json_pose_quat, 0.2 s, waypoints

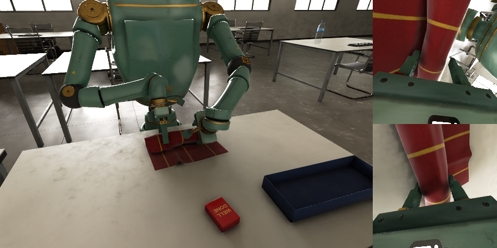R 380 -62 31, 45 0 -89, 89 0 45, 55. L 392 68 40, -73 0 -68, -68 0 73, 64. Base. Camera 1029 -187 461, -83 27 -48, 31 95 0
{"right": {"position": [0.380, -0.062, 0.031], "rotation": [0.163, 0.689, 0.688, 0.163], "gripper": 0.055}, "left": {"position": [0.392, 0.068, 0.040], "rotation": [0.283, 0.649, -0.647, -0.282], "gripper": 0.064}, "base": [0.000, 0.000, 0.000]}

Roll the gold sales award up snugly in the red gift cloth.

{"right": {"position": [0.381, -0.062, 0.031], "rotation": [0.161, 0.689, 0.687, 0.161], "gripper": 0.053}, "left": {"position": [0.391, 0.068, 0.045], "rotation": [0.260, 0.658, -0.657, -0.259], "gripper": 0.075}}
